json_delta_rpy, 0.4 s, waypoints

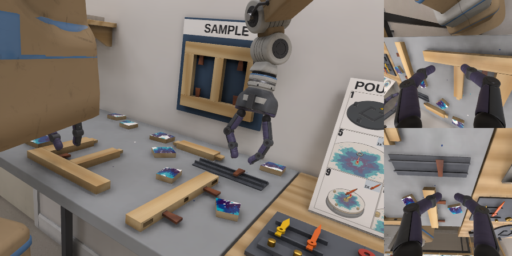R 385 -389 896, -20 8 -98, -37 -93 0, 24, tips 0 -21 146, 0 20 147. L 282 -19 894, -15 -39 -91, 33 85 -42, 52, tips 0 34 146, 0 -34 147. Base. Camera -248 -392 1125, 94 19 -28, 22 -97 10

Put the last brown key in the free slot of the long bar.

{"right": {"position": {"x": 40.4, "y": -4.0, "z": -7.8}, "rotation": {"roll": -0.4, "pitch": -0.6, "yaw": -0.5}, "thumb": {"thumb_x": 0.0, "thumb_y": -0.1, "thumb_z": 0.0}, "index": {"index_x": 0.0, "index_y": 0.1, "index_z": 0.0}}, "left": {"position": {"x": 0.2, "y": 0.2, "z": 0.0}, "rotation": {"roll": 0.0, "pitch": -0.1, "yaw": 0.0}, "thumb": {"thumb_x": 0.0, "thumb_y": -0.5, "thumb_z": 0.1}, "index": {"index_x": 0.0, "index_y": -0.3, "index_z": 0.3}}, "base": {"forward": 0.0, "left": -0.2, "turn_left": 0.0}}
